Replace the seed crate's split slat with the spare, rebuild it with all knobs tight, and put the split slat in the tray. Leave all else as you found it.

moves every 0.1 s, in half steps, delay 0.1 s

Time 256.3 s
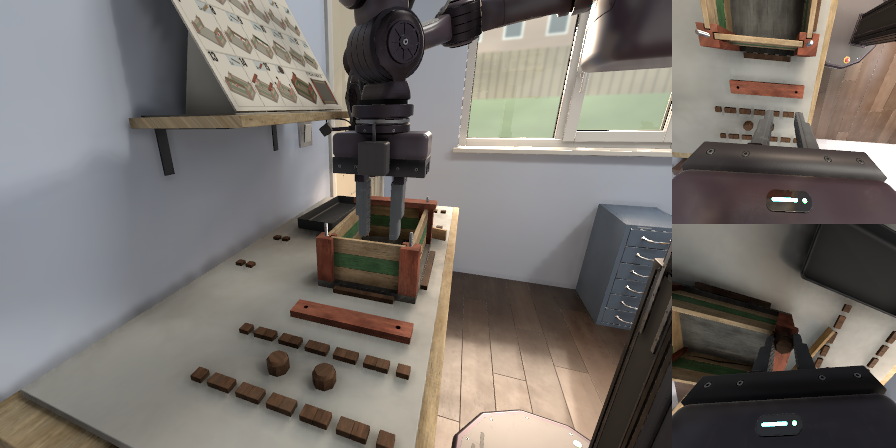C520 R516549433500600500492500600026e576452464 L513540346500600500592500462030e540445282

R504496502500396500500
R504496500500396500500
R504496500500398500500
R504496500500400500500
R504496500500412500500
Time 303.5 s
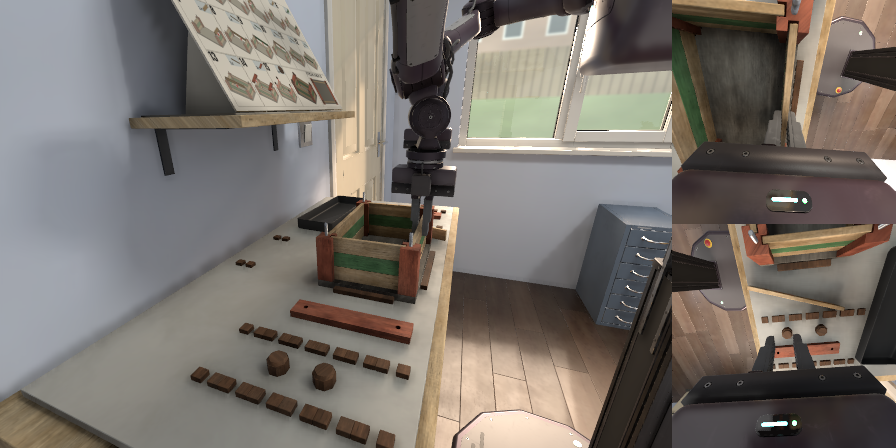C520 R557546450500600500407500538026e603442497 L540559393500600500593500462007e520457329

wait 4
L503496499
L503492499
L502488501
L500486500
L500486500
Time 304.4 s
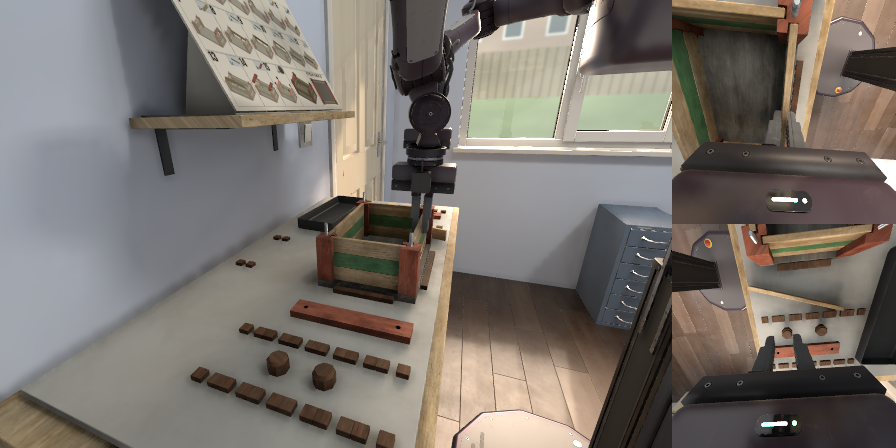C520 R557546450500600500407500538026e603442497 L540557393500600500592500462007e520456329

L503488499e498488504
L503488499
L503488499
L503488499
L503488499
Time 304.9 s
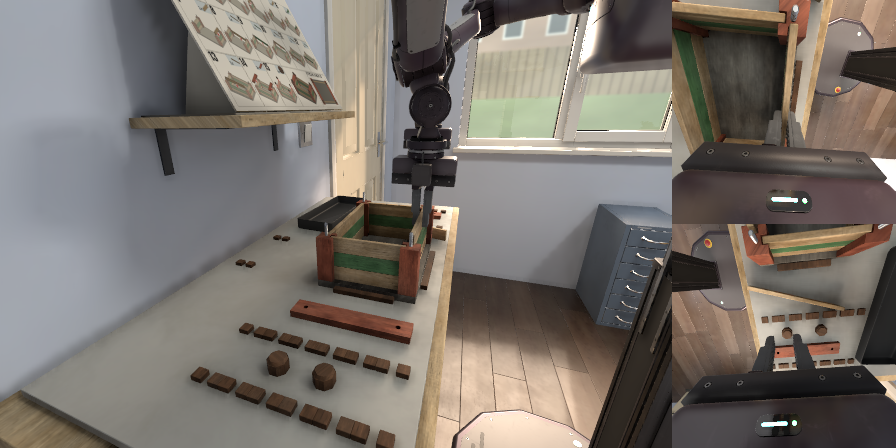C520 R557546450500600500407500538026e603442497 L540554393500600500593500462007e519454329

L503488499
L503488499
L503486499
L501486498
L500486500
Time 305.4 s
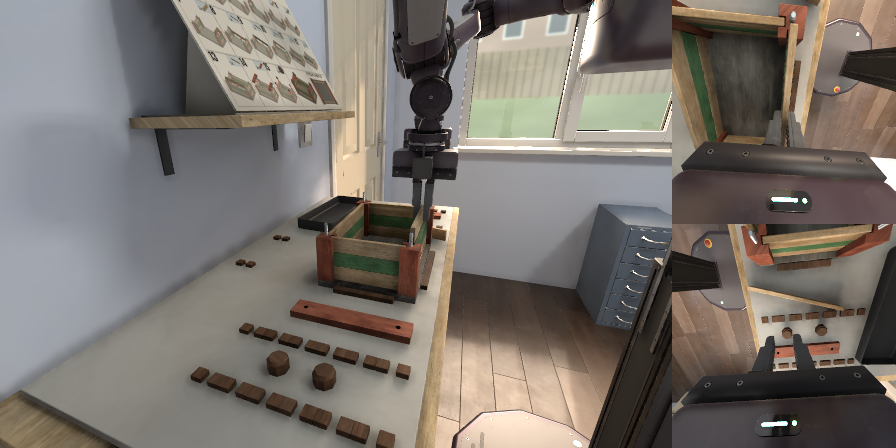C520 R557546450500600500407500538026e603442497 L540551393500600500592500462007e519452328

L503486499
L503490499
L503494499
hold
hold
